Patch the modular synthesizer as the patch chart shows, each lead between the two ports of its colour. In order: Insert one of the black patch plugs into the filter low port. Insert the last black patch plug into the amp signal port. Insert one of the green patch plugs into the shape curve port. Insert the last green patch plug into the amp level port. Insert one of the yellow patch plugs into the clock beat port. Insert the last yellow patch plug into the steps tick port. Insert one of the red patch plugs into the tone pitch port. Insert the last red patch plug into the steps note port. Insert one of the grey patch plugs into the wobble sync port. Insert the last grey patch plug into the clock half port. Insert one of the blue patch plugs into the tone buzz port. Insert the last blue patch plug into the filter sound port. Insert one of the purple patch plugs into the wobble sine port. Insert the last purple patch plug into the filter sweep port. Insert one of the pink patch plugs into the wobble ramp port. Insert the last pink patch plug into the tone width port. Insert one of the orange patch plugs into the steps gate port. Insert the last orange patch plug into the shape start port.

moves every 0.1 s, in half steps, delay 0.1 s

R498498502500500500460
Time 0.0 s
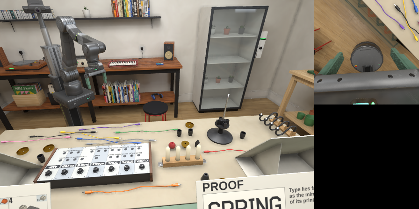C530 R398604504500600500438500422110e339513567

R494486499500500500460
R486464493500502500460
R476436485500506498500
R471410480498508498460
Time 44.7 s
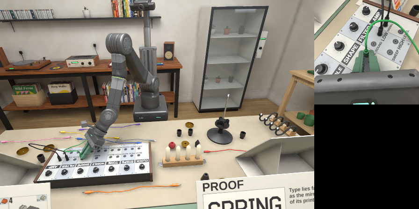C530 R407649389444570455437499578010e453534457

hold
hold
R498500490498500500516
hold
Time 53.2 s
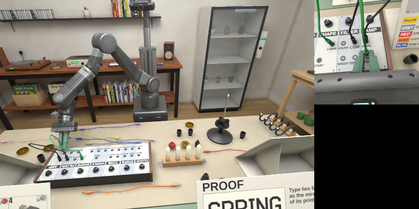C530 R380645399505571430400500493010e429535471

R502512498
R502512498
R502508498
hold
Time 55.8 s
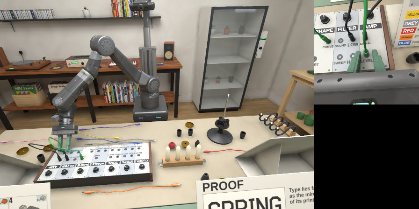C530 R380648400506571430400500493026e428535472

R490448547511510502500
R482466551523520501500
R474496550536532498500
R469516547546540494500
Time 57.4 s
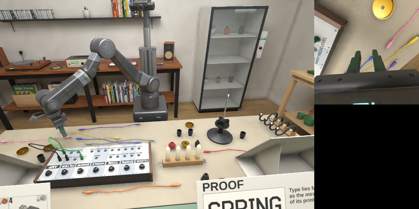C530 R368645427505600505433500575026e429540465

B500503500
B499512500
B498524500
B497536500
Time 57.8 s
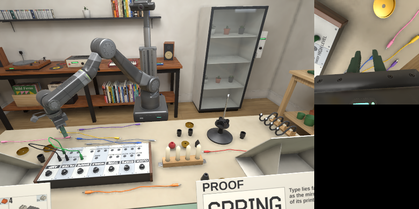C530 R371646428505600505433500575026e435540466

B497547500
B496555500
B496560500
B496562500
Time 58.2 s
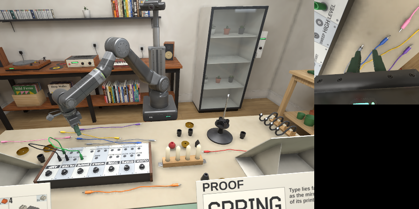C530 R393645431505600505433500574026e458540469

B496561500
B496558500
B496552500
B497544500
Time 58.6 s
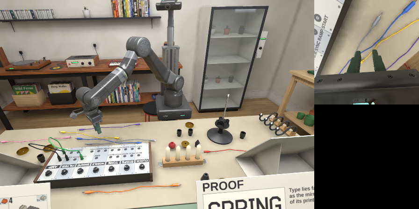C530 R420645434505600505433500574026e483540472

B498534500
B498522500
B499509500
hold
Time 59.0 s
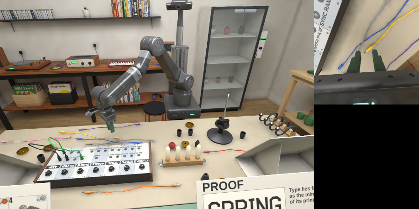C530 R433645436505600505433500574026e493540473

hold
hold
hold
R504504501507512492500
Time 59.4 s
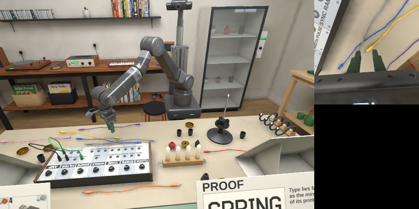C530 R432646436505600505433500575026e493540473

R505506505513526485500
R506510507515538476500
R504508509516544470500
R501506512517546466500
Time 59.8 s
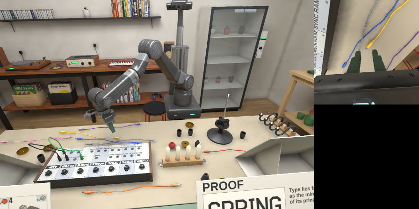C530 R433647438520597511451500587026e487548471

R499502513515548464500
R494500511511548463500
R490498510506546462500
R490502508504544460500
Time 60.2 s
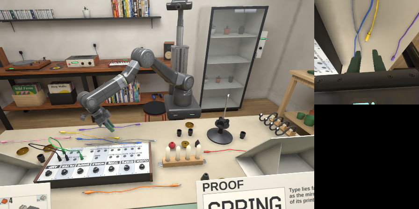C530 R432646441550586507486500599026e475559473

R490510508500542463500
R495522503499532474500
R502530500499520484500
R503522497498510492500
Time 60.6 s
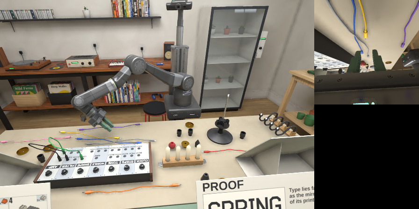C530 R431649442569572491513500599026e466567478

hold
hold
hold
hold
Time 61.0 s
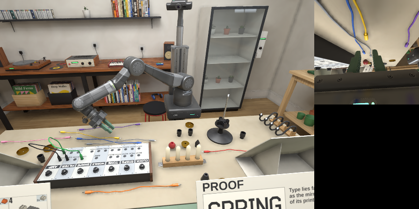C530 R431651443570571489516500599026e466567478

hold
R499502496
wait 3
R510522498502498500490
R520542498
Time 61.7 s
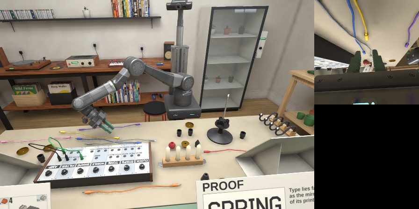C530 R432652442570571489515500599026e466568477

R522552497500500502500
R520550498
R516542499
R508532498
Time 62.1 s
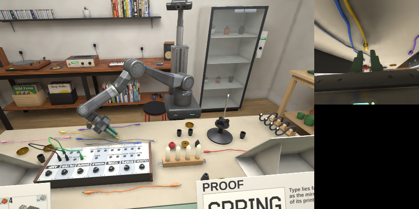C530 R436663442569571489515500599016e466570476

R503518497
hold
hold
hold
R500502498500500500484
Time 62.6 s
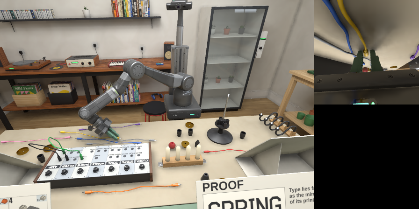C530 R436665442569571489515500599016e466571475

hold
hold
hold
hold
hold
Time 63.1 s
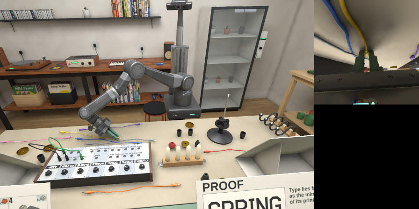C530 R436665442569571489515500599010e466571475

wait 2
R509480502501496506500
R518456508503492514500
R534444517503486526500
R548448525503478534500
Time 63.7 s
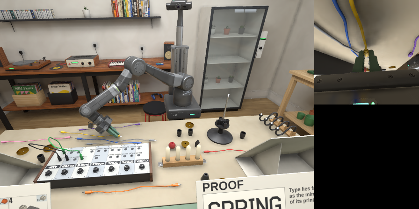C530 R439658444564576493511500599010e473558476

R561450528500470541500
R571456528499464545500
R584464529498458539500
R589472526496456531500
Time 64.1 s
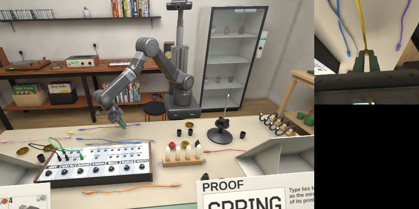C530 R454647450538592504487501599010e496534480

R579480518496460521500
R563486509497468513500
R535494503499482504500
hold
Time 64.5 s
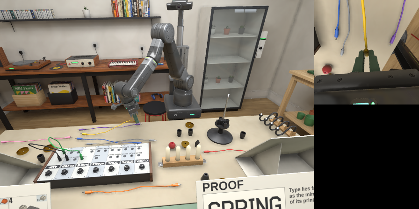C530 R469643454522597510461500592010e509524484

R500502498500500500500
hold
R502500498
hold
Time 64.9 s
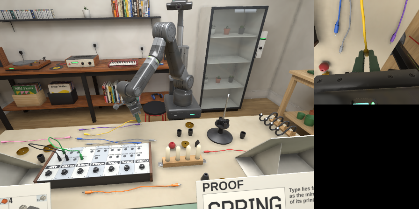C530 R470643455522597510460500592010e509524484

hold
R526498499498488502500
R553494499497472507500
R571484497494460511500
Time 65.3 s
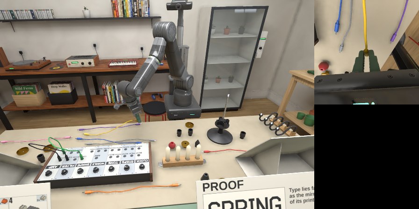C530 R473642455520598510454500589010e514521485

R574474493489452515500
R561468487481450518500
R541470479476452521500
R518480459470454523500
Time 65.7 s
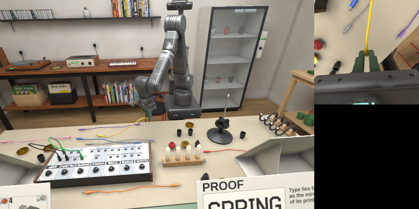C530 R487636453504600504425500567010e529513495

R500492434466454522500
R483508410465454520500
R471520392464454516500
R463522383462456512500
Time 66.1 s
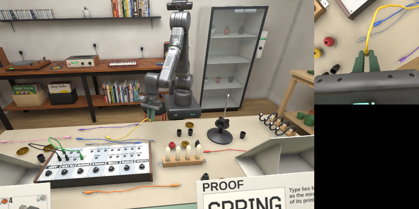C530 R486635437491597478407500536010e530514492

R461518382461460508500
R465512381460464506500
R471510381460468502500
R478508394461474500500
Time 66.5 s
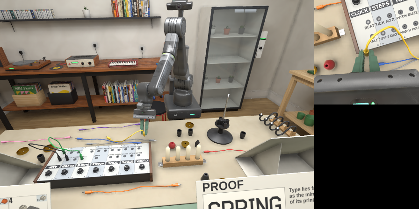C530 R479639412497586449400500507010e520522481

R483510412463480500500
R489518439473486500500
R492528463483494497500
R498520482
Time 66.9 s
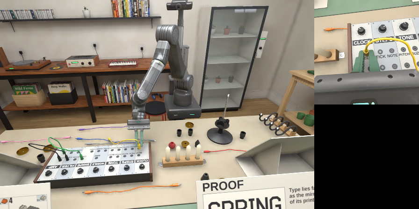C530 R475642396504572431400500493010e511529475

R499508494
R502502498500498500500
hold
hold
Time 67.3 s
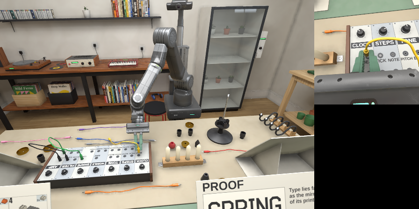C530 R475644395506571429400500492010e510530474

R497504497
R497506495
R497508495
R500510498
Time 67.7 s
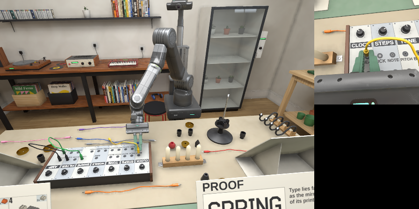C530 R474645394506571429400500492010e509531474

R500512498
R500512498
hold
hold
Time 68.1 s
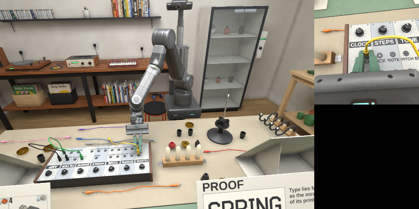C530 R474646395506570429400500492010e508531473

hold
hold
R499510496
R499518496
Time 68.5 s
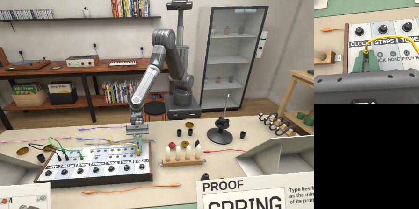C530 R474647395506571429400501492010e508532473

R499520496
R499518496
R499520496
R499516496
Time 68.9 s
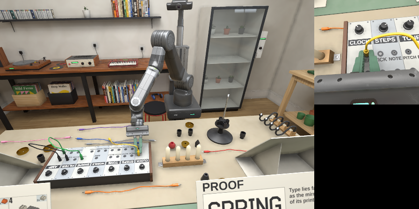C530 R474649395506570429400500492010e507533472

hold
hold
R499506496
R499500496
hold
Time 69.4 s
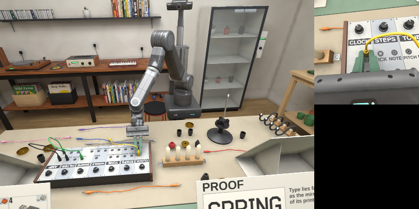C530 R474649395506570429400500492010e507533472

hold
R499500496500500500516
hold
hold
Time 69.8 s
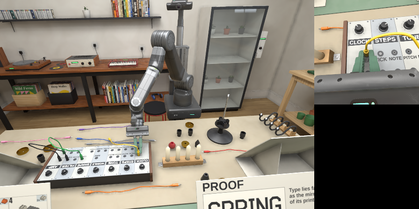C530 R474649395506571430400501492011e507533472

R499500496
R500498498
R500484510
R499466523
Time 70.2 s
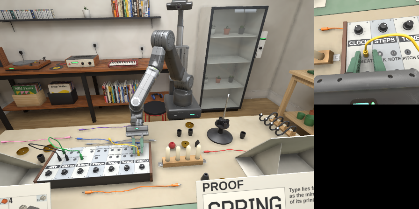C530 R474648395506571430400501492026e508532473

R494452532504500501500
R487448533511498502500
R471460529523494501500
R451478521536492505500
